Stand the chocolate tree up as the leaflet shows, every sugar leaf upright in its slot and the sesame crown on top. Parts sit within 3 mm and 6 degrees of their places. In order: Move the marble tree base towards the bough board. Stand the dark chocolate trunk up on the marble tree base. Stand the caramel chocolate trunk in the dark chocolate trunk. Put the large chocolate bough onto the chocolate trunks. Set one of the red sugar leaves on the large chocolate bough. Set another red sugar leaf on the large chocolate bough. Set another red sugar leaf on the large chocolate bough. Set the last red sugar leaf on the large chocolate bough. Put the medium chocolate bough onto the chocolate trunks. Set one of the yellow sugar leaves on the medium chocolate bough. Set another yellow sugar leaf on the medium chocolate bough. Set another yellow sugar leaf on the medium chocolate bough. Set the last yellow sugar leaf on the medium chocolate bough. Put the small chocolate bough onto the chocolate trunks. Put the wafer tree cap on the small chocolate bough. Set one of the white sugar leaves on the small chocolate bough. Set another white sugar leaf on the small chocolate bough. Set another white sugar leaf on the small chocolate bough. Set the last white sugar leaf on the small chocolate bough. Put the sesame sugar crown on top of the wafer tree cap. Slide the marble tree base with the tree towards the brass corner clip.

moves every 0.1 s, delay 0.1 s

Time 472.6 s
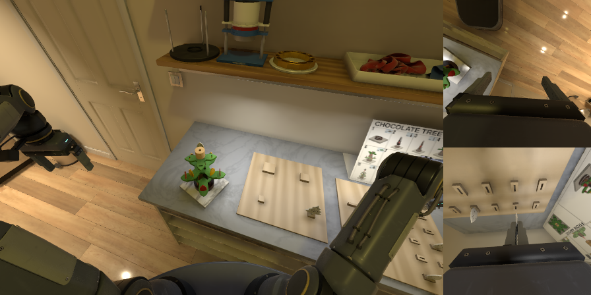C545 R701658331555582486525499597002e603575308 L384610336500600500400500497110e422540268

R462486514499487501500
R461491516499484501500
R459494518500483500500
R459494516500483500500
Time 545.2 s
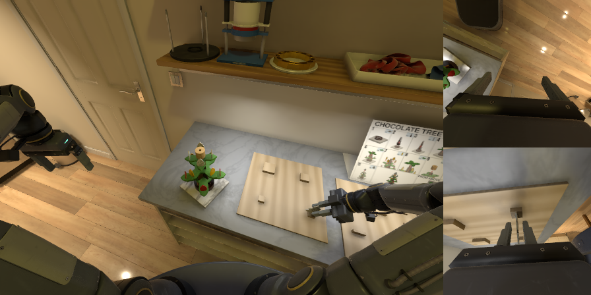C545 R596672331446582518468500405024e608559281 L384610336500600500400500497110e422540269

hold
R500499499
R500499499500500500508
hold
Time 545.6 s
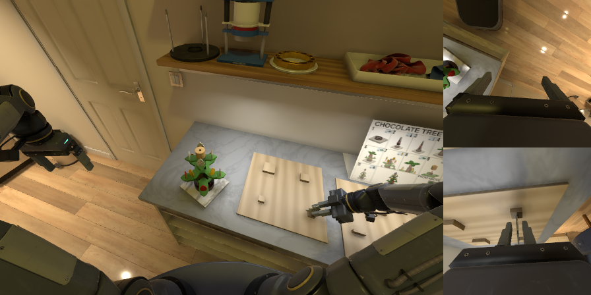C545 R596672331446582518468500405022e608559281 L384610336500600500400500497110e422540269

hold
hold
hold
R499500499500500500497
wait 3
R500499499500500500497
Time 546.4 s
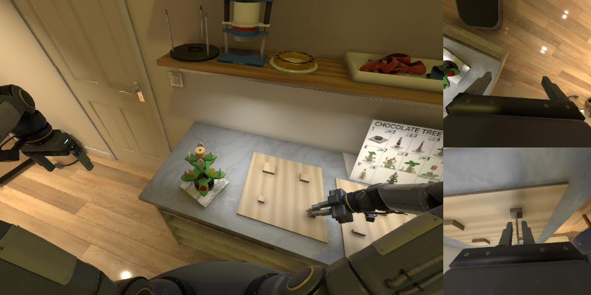C545 R596672331446582518468500405019e608559281 L384610336500600500400500497110e422540269

hold
R500499499501500499497
hold
R499500499500500500500
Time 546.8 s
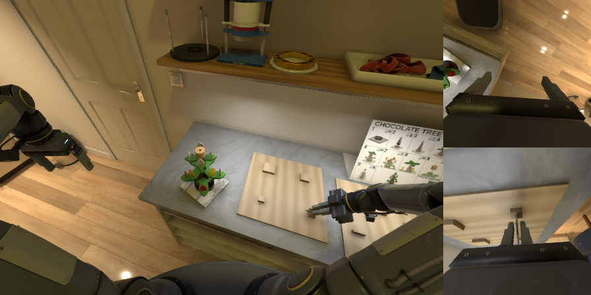C545 R596672331447582519468500405013e608559281 L384610336500600500400500497110e422540269

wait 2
R500499499
R500499499500500500503
R500499499500500500497
hold
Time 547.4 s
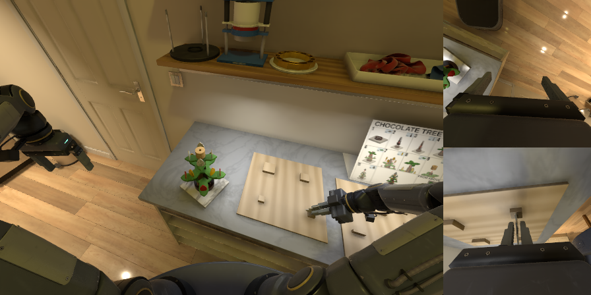C545 R596672331446582518468500405013e608559281 L384610336500600500400500497110e422540269

hold
R500499499500500500497
R500499499500500500497
hold
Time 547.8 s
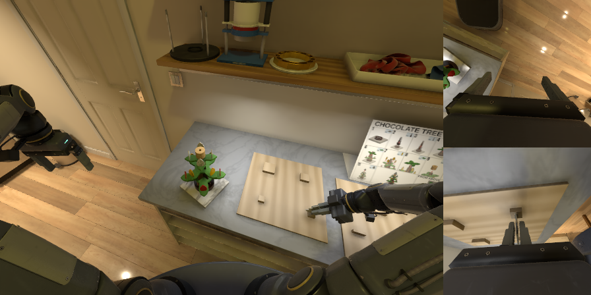C545 R596672331446582518468500405010e608559281 L384610336500600500400500497110e422540269

hold
R500500499500500500497
hold
hold
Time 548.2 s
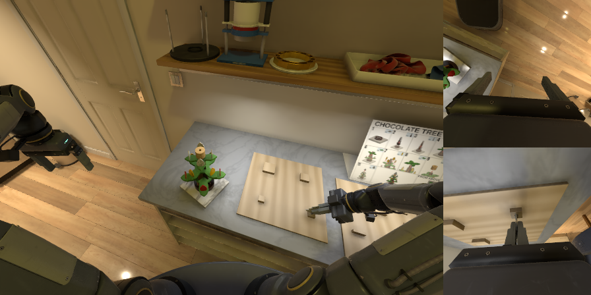C545 R596672331446582518468500405002e608559281 L384610336500600500400500497110e422540269

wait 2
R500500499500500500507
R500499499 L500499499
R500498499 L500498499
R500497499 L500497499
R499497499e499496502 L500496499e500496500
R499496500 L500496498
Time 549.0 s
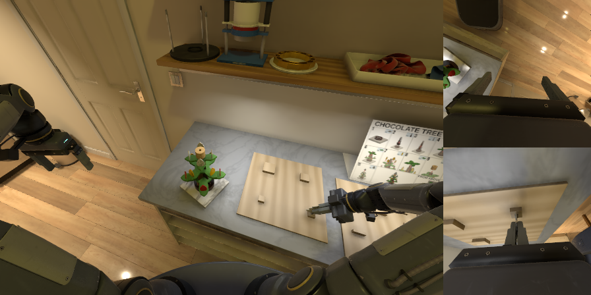C545 R596672331446582518468500405002e607559281 L384610337500600500400500497110e422540269

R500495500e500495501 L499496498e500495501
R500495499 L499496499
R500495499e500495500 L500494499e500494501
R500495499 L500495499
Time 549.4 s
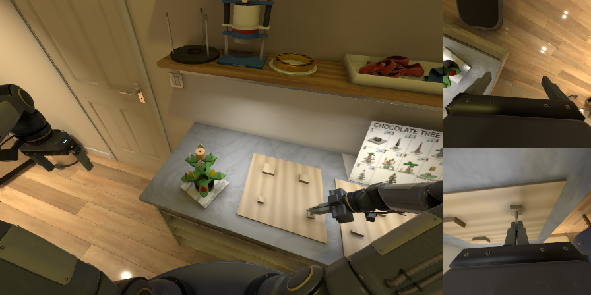C545 R596672331446582518468500405003e607559282 L384610336500600500400500497110e422540269

R500494499e501494501 L500495499e500494500
R500494499 L500495499
R500495499e500495500 L500495499e500494500
R499496499 L500496499
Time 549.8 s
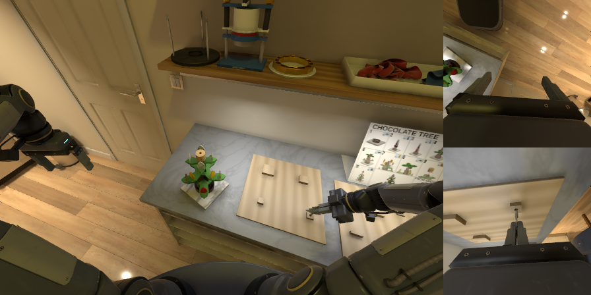C545 R596672331446582518468500405003e607559282 L384610337500600500400500497110e422540269

R499496499e500496500 L500496499e500495501
R500496499 L499496499
hold
R500498499 L500498498
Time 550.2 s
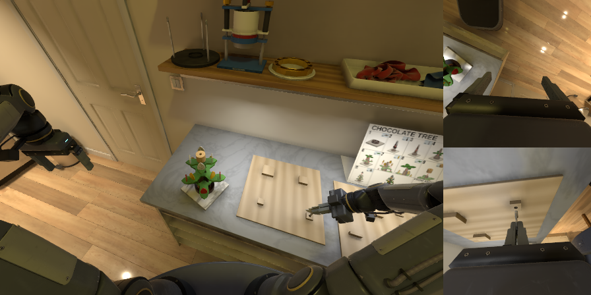C545 R596672331446582518468500405002e607559282 L384610337500600500400500497110e422540269

hold
hold
R499498500
R497494502
R493488504
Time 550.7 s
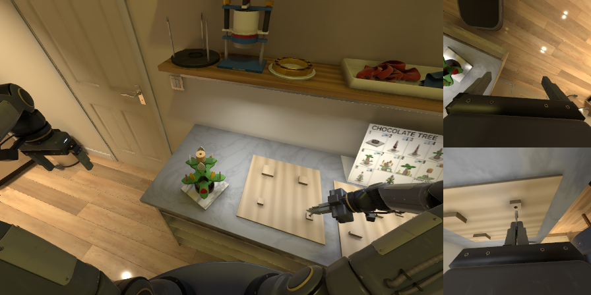C545 R596671332446582518468500405002e607558281 L384610336500600500400500497110e422540269

R487480508
R482474511
R477475514501501500500
R474479517501502500500
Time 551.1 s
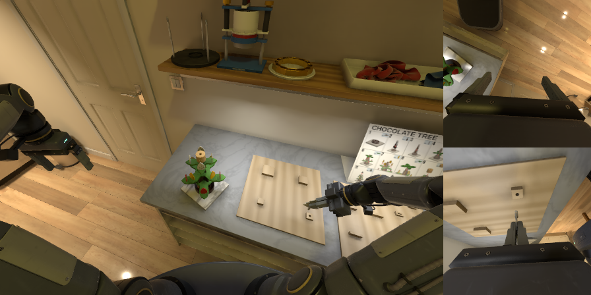C545 R590663336446582518467500405002e601553279 L384610336500600500400500497110e422540269

R473480519500503500500
R473481520500503500500
R475482519
R476481519500502501500
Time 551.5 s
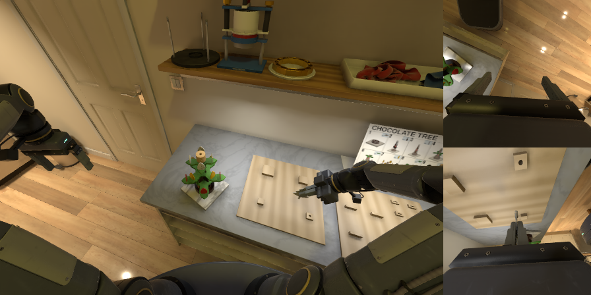C545 R580656343447583520464500407002e597550279 L384610336500600500400500497110e422540269

R476481519500503501500
R475481520501503500500
R475481520501503500500
R474481519500503500500
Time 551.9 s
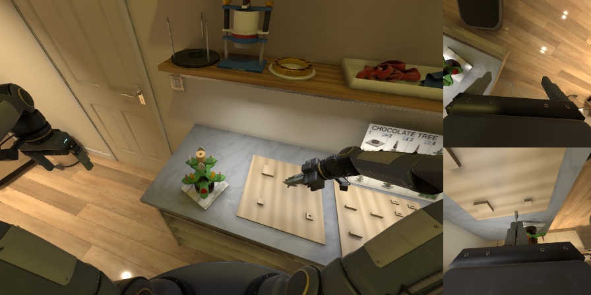C545 R568647353448582523460500408002e593547280 L384610336500600500400500497110e422540268

R473481517500503500500
R472481514501503500500
R473481509501504500500
R471481506500505500500
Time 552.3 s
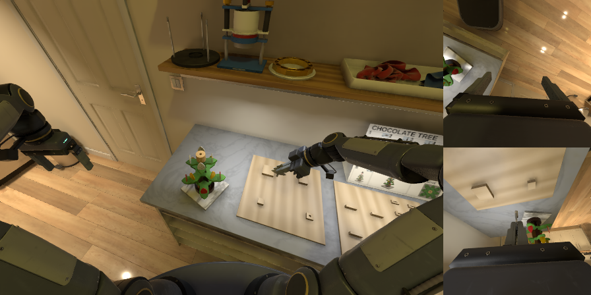C545 R556639360449582525456500410002e589545280 L384610336500600500400500497110e422540268

R470481505500505500500
R469481505500504501500
R469480505500504501500
R469479505501504500500
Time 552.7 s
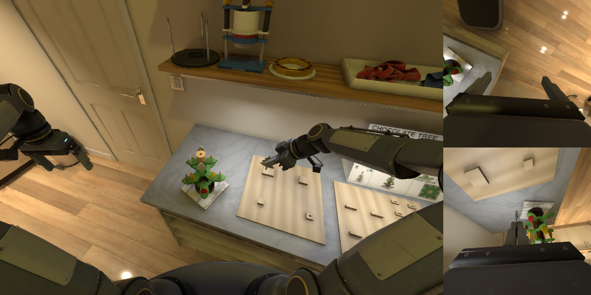C545 R543631362451582529450500413002e585543279 L385610336500600500400500497110e422540268

R470479505501504500500
R470480504500505500500
R470481504500505500500
R470481504500504500500
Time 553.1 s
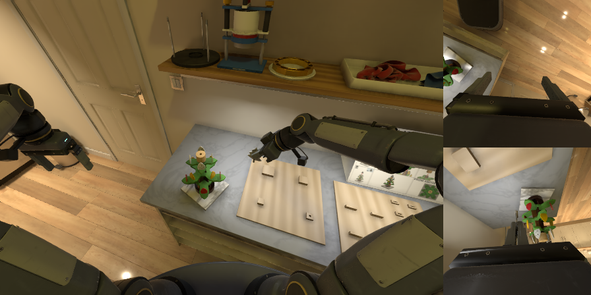C545 R532624365453582532445500417002e582542279 L385610336500600500400500497110e422540268

R471482505500504501500
R470481506501505501500
R469482504501505500500
R468482503500504500500
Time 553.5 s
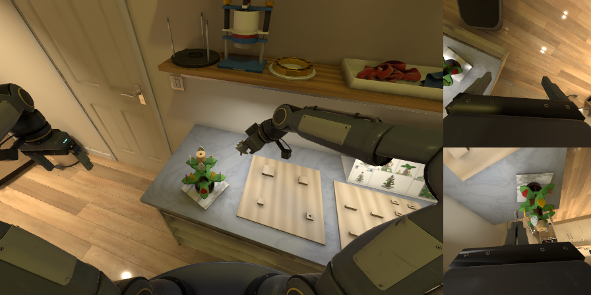C545 R519616367455582535439500420002e578541280 L385610336500600500400500497110e422540268

R465487502
R463493501
R463496501
R463496501
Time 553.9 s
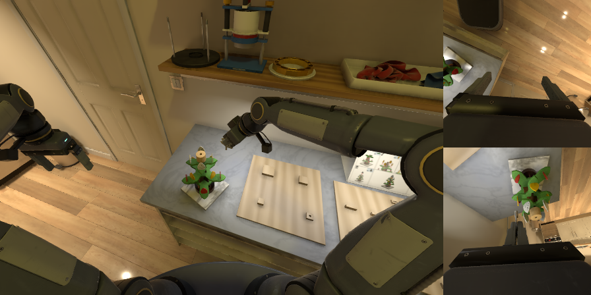C545 R502611368456582536437500423002e570541286 L385610336500600500400500497110e422540268

R464496500
R465496499
R469500498e478499510
R475505498
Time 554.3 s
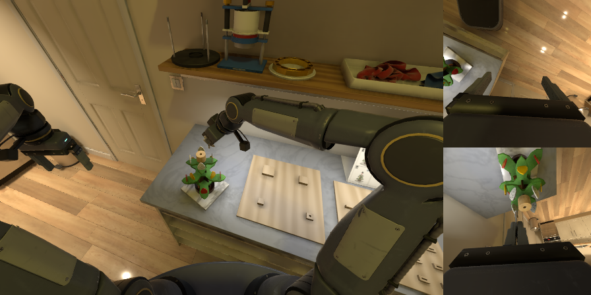C545 R487609369456582536437500423002e561541291 L385610336500600500400500497110e422540268

R485509498
R496511499
R501507499
hold
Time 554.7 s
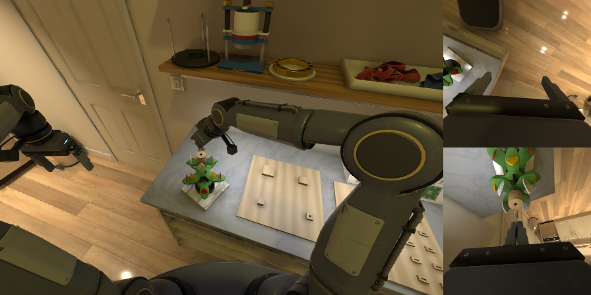C545 R481614368456582536437500423002e558542292 L385610336500600500400500497110e423540268

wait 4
R502499499
L501499499
R502499498
hold
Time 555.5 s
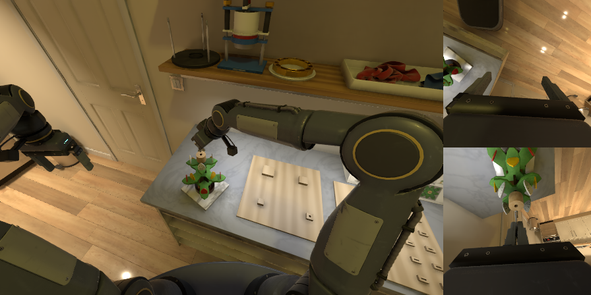C545 R481614369456582536437500423002e558542293 L385610336500600500400500497110e422540268

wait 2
R501500499
R501501499
R502502498
R502502498
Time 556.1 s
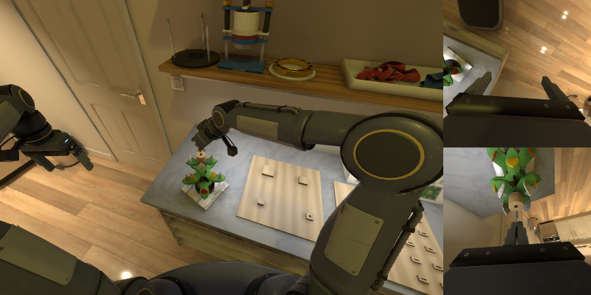C545 R481615368456582536437500423002e558542293 L385610336500600500400500497110e422540268

R502502498
R501503498
R501503498
R502502498
